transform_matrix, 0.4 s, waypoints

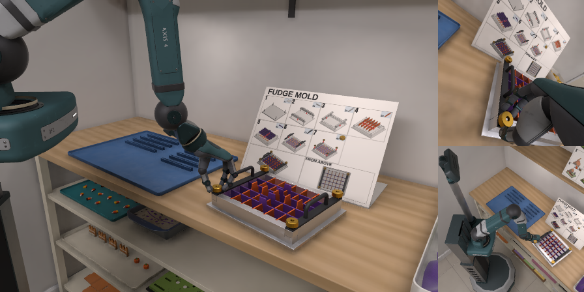R 487 128 914, 2 -2 -100, 96 28 1, 23, tips 10 26 123, 28 65 126, 6 65 125. Base. Camera 437 -696 1309, 6 94 -33, 100 -7 0
matrix: -0.280 0.960 0.016 0.487 0.960 0.281 -0.016 0.128 -0.020 0.011 -1.000 0.914; gripper: 0.023; thumb: 0.010 0.026 0.123; index: 0.028 0.065 0.126; middle: 0.006 0.065 0.125
base: 0.000 0.000 0.000

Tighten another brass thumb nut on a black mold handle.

matrix: -0.616 0.759 0.208 0.485 0.720 0.651 -0.241 0.131 -0.319 0.002 -0.948 0.915; gripper: 0.020; thumb: 0.015 0.030 0.124; index: 0.023 0.059 0.126
